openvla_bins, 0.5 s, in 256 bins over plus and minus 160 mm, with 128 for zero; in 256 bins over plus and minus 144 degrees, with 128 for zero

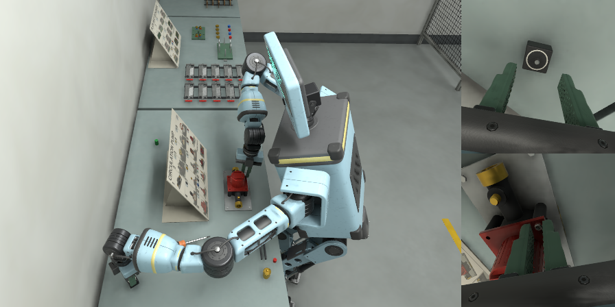R 64 91 1605, -16 78 60, 99 14 7, 12. L -351 422 1252, -4 71 70, 61 57 -55, 50. Base. Camera 1260, 4 -71 -70

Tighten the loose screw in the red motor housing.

128 130 130 130 130 127 1 128 128 128 128 128 128 115 128 128 128
